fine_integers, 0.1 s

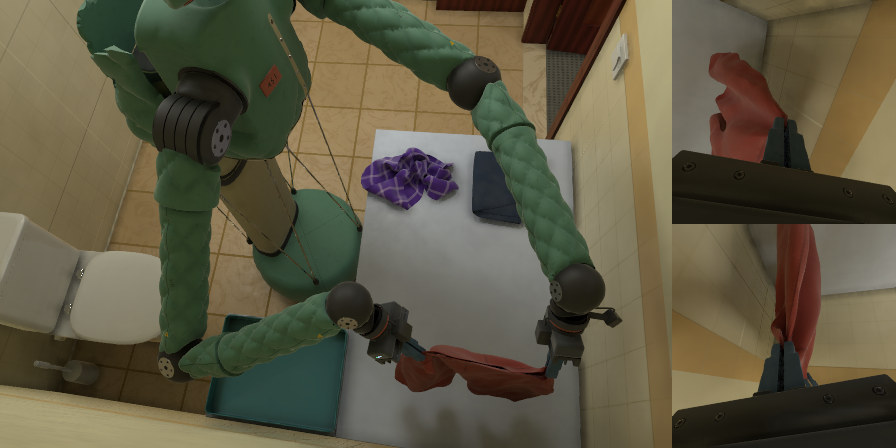R 639 -503 470, 69 -10 -71, -10 96 -24, 3. L 894 -450 471, 12 -56 -82, 16 -80 57, 3. Base. Camera 645 -664 1547, -23 33 -92, 94 33 -11
63917,-50254,46972,-2403,23669,-2420,299,89353,-44985,47111,25214,2480,856,349,0,0,0

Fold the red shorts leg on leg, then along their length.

63890,-50259,47006,-2388,23655,-2424,0,89366,-44983,47143,25202,2478,874,0,0,-7,-2
